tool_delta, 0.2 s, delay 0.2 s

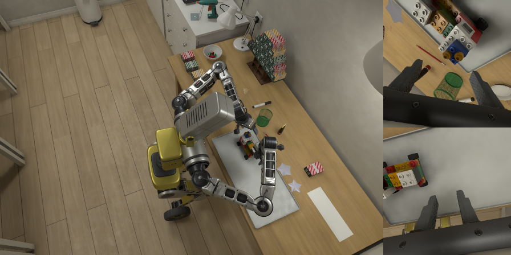R 389 1298 521, 1 100 0, 39 0 -92, 34. L 362 1302 712, 49 87 -3, -66 39 64, 84. Base. Camera 1454, 2 88 48, 100 -2 0

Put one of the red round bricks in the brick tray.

L494513501505523474500
